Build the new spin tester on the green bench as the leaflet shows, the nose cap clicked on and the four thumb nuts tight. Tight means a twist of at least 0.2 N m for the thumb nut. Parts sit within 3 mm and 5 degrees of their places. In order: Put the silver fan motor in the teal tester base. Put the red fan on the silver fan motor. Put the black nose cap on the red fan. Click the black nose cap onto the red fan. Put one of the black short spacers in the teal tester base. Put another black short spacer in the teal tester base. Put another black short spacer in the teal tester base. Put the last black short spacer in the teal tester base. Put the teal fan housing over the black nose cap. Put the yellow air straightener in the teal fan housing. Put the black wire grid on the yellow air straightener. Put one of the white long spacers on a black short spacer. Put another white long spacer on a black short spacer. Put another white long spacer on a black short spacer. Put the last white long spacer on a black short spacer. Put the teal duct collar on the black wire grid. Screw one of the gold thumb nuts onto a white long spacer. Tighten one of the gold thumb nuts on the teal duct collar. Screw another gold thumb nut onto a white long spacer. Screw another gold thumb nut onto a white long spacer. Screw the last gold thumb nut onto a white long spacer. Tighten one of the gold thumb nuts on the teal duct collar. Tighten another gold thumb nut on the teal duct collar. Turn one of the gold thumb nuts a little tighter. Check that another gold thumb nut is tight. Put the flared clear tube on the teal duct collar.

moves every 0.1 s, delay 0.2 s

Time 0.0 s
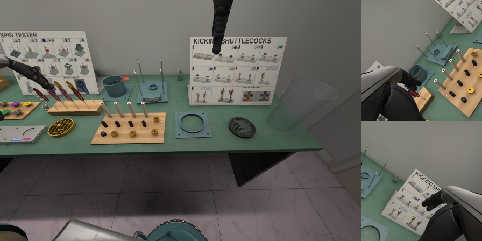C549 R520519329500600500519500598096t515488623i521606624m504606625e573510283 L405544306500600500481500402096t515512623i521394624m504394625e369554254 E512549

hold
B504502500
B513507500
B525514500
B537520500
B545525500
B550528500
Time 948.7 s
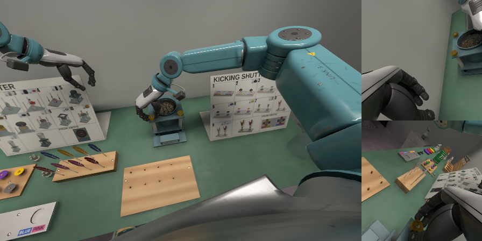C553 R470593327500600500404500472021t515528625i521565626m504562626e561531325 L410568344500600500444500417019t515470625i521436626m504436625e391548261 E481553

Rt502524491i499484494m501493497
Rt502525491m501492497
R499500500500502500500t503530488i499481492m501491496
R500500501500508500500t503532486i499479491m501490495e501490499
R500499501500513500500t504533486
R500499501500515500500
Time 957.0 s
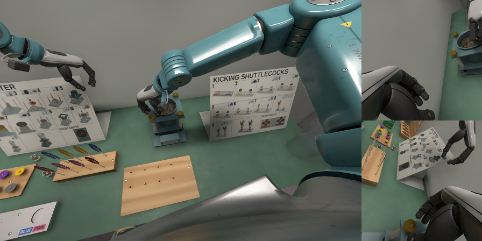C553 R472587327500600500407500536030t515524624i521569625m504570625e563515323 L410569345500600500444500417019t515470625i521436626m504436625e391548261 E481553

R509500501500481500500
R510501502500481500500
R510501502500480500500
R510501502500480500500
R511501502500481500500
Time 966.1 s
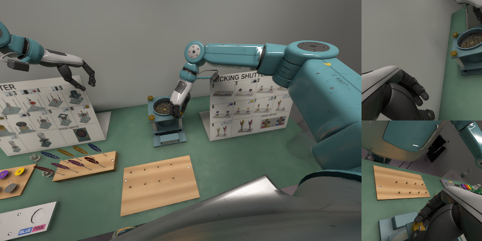C553 R499593332501600500437500422012t513530624i519557625m504558625e574537324 L410568345500600500444500417019t515470625i521436626m504436625e391548262 E481553

R497500505501517501500e513495497
R498500506501516501500
R498500506501511501500t513531487i501482492
hold
R498500505
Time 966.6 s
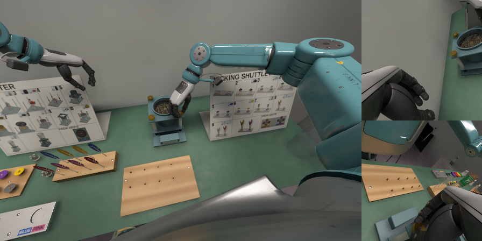C553 R499593332501600500422500437012t512530624i519556624m504558625e579535322 L410568344500600500444500417019t515470625i521436626m504436625e391548262 E481553

Ri495481491m501487494
hold
Rt505516495i497489495m500493497
Rt502501500i504497499m500499500
Rt502500500i505499500m500500499
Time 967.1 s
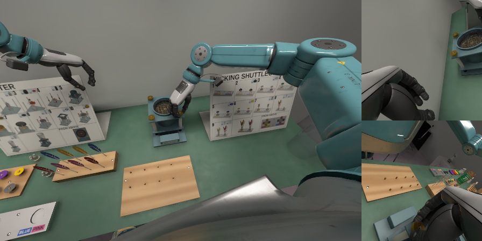C553 R499593332500600500421500438013t513530624i520557625m504559626e580535322 L410568344500600500444500417019t515470625i521436626m504436625e391548262 E481553

Rt502499500i502501500m500501500
Rt501499499i501501499m500502499
Rt501498499i500503499m500503499
Rt500493500i499510500m500508500
Rt500495501i496512500m500507500
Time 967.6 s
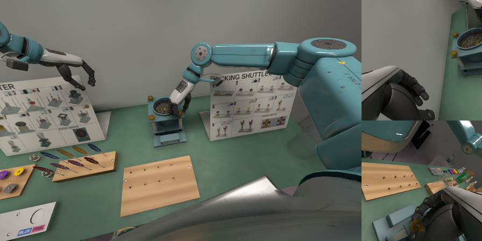C553 R499593333500600500420500439017t515528624i527559625m504561625e580535322 L410568344500600500444500417019t515470625i521436626m504436625e391548261 E481553

Rt500498501i494510500
Ri496503501
Ri498499501
Rt500501500
hold
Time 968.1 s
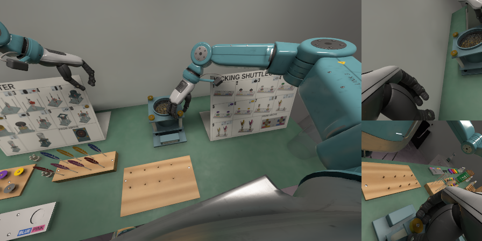C553 R499593333500600501420500440031t515524624i522571625m504569625e580535322 L410568344500600500444500417019t515470625i521436626m504436625e391548261 E481553

hold
R500494500500502500500
R500489500500503500500
R500486500500504500500
R500487500500504500500
R499491504500505500500
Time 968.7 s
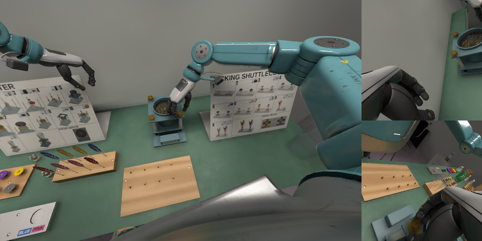C553 R499591333500600501419500441029t515525624i521569626m504569625e581534322 L410568344500600500444500417019t515470625i521436626m504436625e391548261 E481553

R498497508500505500500
R497500512500506500500
R497501515500506500500
R496500518500505500500
R496500520500505500500e491498503
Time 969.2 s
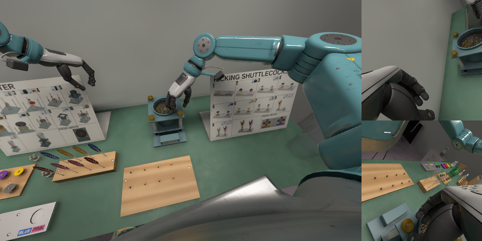C553 R498587336500600501414500449029t515525624i521569626m504569625e581532321 L410568344500600500444500417019t515470625i521436626m504436625e391548261 E481553

R496501521500505500500
R496501522500505500500
R496501522500506500500
R496500522501506500500
R496500521501505500500
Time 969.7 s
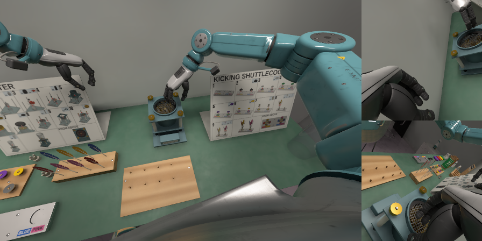C553 R496587346500600500410500457029t515525624i521569626m504569625e576532323 L410568344500600500444500417019t515470625i521436626m504436625e391548261 E481553

R496501520500505500500
R496501518500505500500
R496501515501505500500e491498501
R497500513501506500500
R498501511500506500500
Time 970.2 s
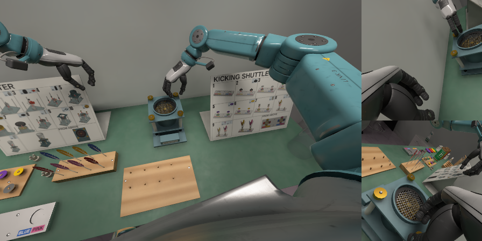C553 R494587357500600500406500466029t515525624i521569626m504569625e570534324 L410568344500600500444500417019t515470625i521436626m504436625e391548261 E481553

R500505506500505500500
R500508502500505500500
R500509500501505500500
R500508500501505500500
R500507500500505500500
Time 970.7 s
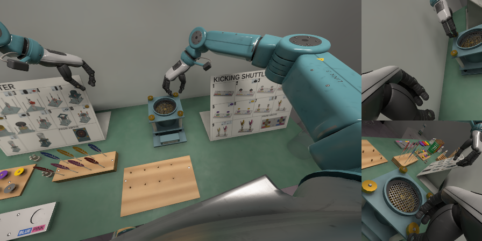C553 R493590362500600500403500476029t515525624i521569626m504569625e569534324 L410568344500600500444500417019t515470625i521436626m504436625e391548261 E481553

R500505500
R500503500500502500500
hold
hold
hold
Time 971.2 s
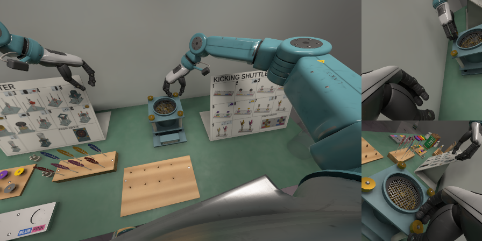C553 R493593362501600500402501483029t515525624i521569626m504569625e570535324 L410568344500600500444500417019t515470625i521436626m504436625e391548261 E481553

Rt500504500i500494500m500495500
hold
Rt500504500i500494500m500495500
Rt500499500i500494500m500495500
Ri500494500m500495500
Rt500501500i500498499m500500499
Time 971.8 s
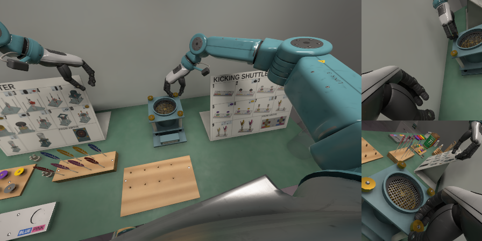C553 R493593362501600501401501483021t515527624i521563626m504563625e570535324 L410568344500600500444500417019t515470625i521436626m504436625e391548261 E481553

Rt501512497i499493497m500498498
Rt502522494i499488495m500496498
Rt502527490i499483493m500492497
Rt502525491
Rt502525491i499483493m501492497
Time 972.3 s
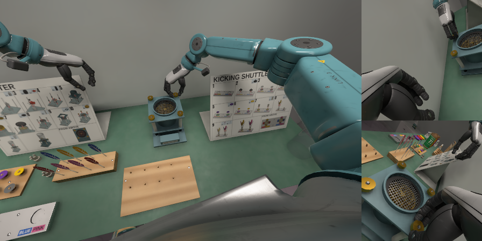C553 R493593362501600501401501483017t516530624i521560625m504562625e570535324 L410568344500600500444500417019t515470625i521436626m504436625e391548261 E481553

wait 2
R500499501500506500500
R500499501500513500500
R500499501500516501500e510490498
R500499502500516501500
R500500502500516500500
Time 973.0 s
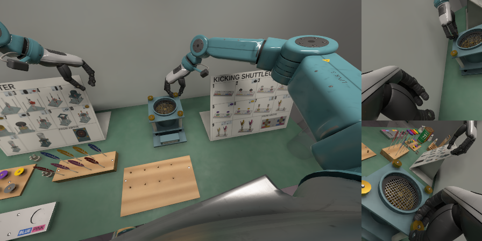C553 R493593362501600500400501495016t515530624i523560625m505562625e572535324 L410568344500600500444500417019t515470625i521436626m504436625e391548261 E481553

R500500502500515500500
R500499502501509500500
R500499502501504500500t507525491i497485494m500491496
hold
R500499503t509525491
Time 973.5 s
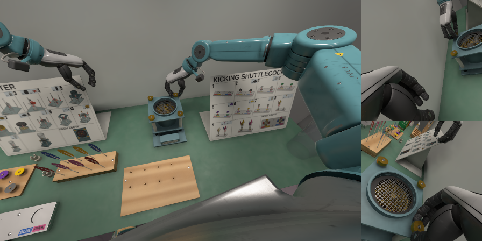C553 R493593362500600500401500517016t511530624i523559625m505562625e576530323 L410568345500600500444500417019t515470625i521436626m504436625e391548261 E481553

hold
Rt510530488i498481492m500489495
Rt510531487
hold
Rt510531487i497481492
Ri497480492
Rt511531487
hold
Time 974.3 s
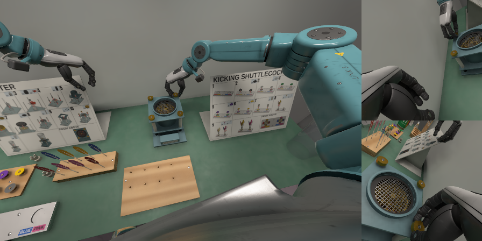C553 R493593362500600500401500517015t512530624i522560625m503561625e576530323 L410568345500600500444500417019t515470625i521436626m504436625e391548261 E481553

R500499503500502500500
R500500503500507500500
R500500504500513500500
R501499504501516500500
R501499504501517500500
R501500504501517500500e499482498
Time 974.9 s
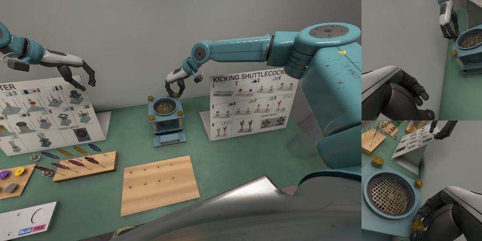C553 R493593362500600500403500523015t513530624i522559625m503561624e576529323 L410568345500600500444500417019t515470625i521436626m504436625e391548261 E481553

R502499504501516500500
R502499504500510500500t512531487i498480491
R502499504500505500500
hold
Ri493480490
